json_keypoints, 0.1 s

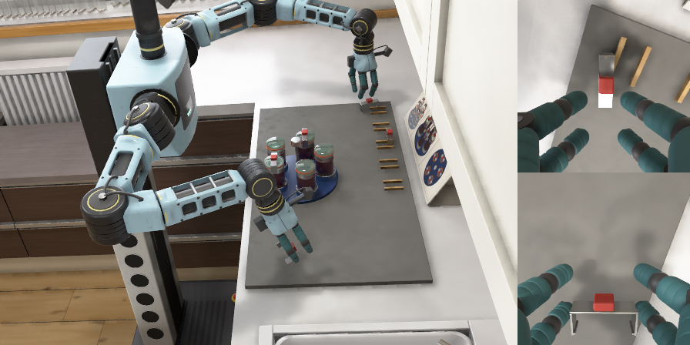R 394 -381 78, 31 12 -94, 37 -93 1, 49, tips 19 -33 131, 19 32 131, -19 35 131, -19 -35 131. L 600 290 83, 0 0 -100, 33 -95 0, 26, tips 18 21 132, 19 -21 131, -19 -21 131, -19 21 131. Base. Camera 456 -1433 1064, -10 80 -59, 99 5 -9
{"right": {"points": [356.3, -395.0, 190.9, 381.2, -349.1, 77.5, 406.6, -413.1, 78.1], "thumb": [18.5, -32.8, 131.4], "index": [18.6, 32.3, 130.8], "middle": [-18.6, 35.2, 131.1], "ring": [-18.6, -35.1, 131.0]}, "left": {"points": [600.4, 290.1, 202.7, 607.8, 267.8, 82.8, 592.7, 311.5, 82.6], "thumb": [18.4, 21.2, 131.6], "index": [18.6, -21.2, 131.3], "middle": [-18.6, -20.8, 130.9], "ring": [-18.6, 20.6, 131.0]}, "base": [0.0, 0.0, 0.000]}

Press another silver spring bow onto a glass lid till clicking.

{"right": {"points": [350.0, -391.4, 183.2, 395.7, -336.5, 80.8, 421.1, -400.7, 81.0], "thumb": [18.5, -32.7, 131.4], "index": [18.6, 32.7, 130.5], "middle": [-18.6, 21.2, 129.1], "ring": [-18.6, -21.1, 129.0]}, "left": {"points": [600.6, 290.2, 202.4, 608.1, 267.7, 82.5, 592.9, 311.7, 82.3], "thumb": [18.4, 21.9, 131.8], "index": [18.6, -22.0, 131.5], "middle": [-18.6, -20.4, 130.9], "ring": [-18.6, 20.7, 130.9]}, "base": [0.0, 0.2, 0.000]}
